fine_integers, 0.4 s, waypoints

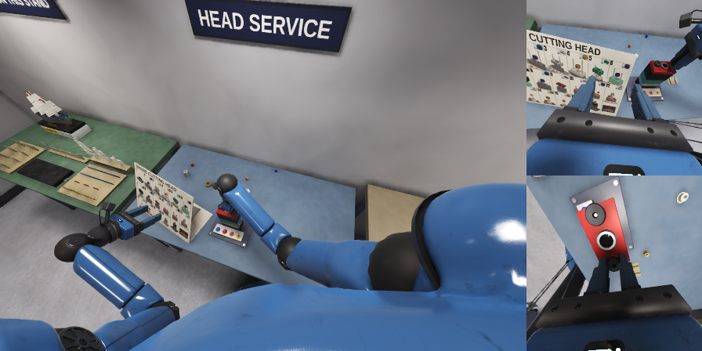R 476 25 995, 0 0 -100, 77 -64 0, 22. L 491 341 1101, 61 -55 -57, -67 -74 0, 64. Base. Camera 102 -18 1745, 58 -14 -80, -24 -97 0
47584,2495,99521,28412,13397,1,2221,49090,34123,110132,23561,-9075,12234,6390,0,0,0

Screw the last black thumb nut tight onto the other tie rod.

47510,2514,99422,28659,12861,-1,3321,49117,34097,110097,23498,-9004,12307,6390,21,5,2
